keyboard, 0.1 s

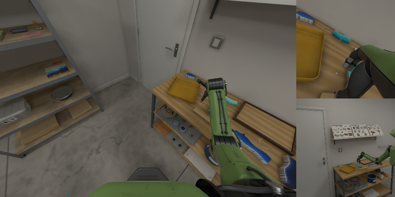R 407 530 458, -4 100 4, 82 1 58, 60, tips 15 10 125, 24 84 126, 6 84 125, -10 40 66. Base. Head 0 49. Camera 1509, 0 76 65, 100 0 0

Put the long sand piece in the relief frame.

> d6 f11 s16 l1
